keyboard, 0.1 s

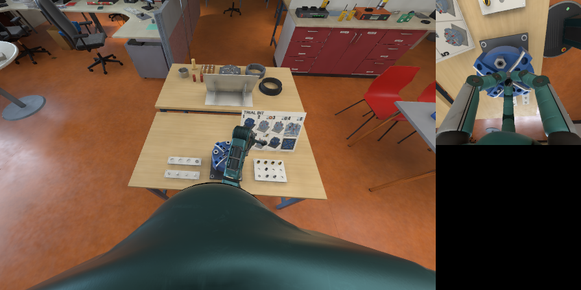R 126 700 397, -7 100 3, -68 -3 -74, 11, tips 0 -13 152, 12 7 152, -13 7 152. Camera 960, 0 85 53, 100 0 0

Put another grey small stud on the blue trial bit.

> a6 f4 s4 q3 l1 x11
